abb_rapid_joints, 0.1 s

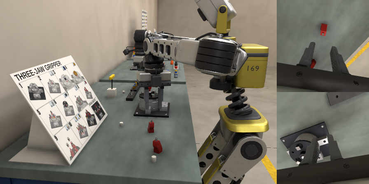R joints 94 33 -83 109 -84 98 85, 394 -98 986, 0 0 -100, -14 -99 0, 23. L joints 119 73 -110 134 -79 90 -13, 307 262 974, 0 0 -100, -95 -30 0, 36. Torso joints 381. Base. Camera 242 1135 1257, 13 -96 -26, -99 -13 0
T_ROB_R: MoveAbsJ [93.8,33.5,-82.9,109.4,-83.9,97.8,84.6], vmax, fine, tool0;
T_ROB_R: g_MoveTo 23.3;
T_ROB_L: MoveAbsJ [118.7,73.3,-109.9,134.3,-78.8,89.8,-12.9], vmax, fine, tool0;
T_ROB_L: g_MoveTo 36.0;
Set_torso [381.4];
Set_base [0.0,0.0,0.0];

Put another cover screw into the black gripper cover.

T_ROB_R: MoveAbsJ [93.2,34.9,-82.6,108.8,-84.6,98.1,73.4], vmax, fine, tool0;
T_ROB_L: MoveAbsJ [118.7,73.9,-109.9,134.2,-78.9,90.1,-13.5], vmax, fine, tool0;
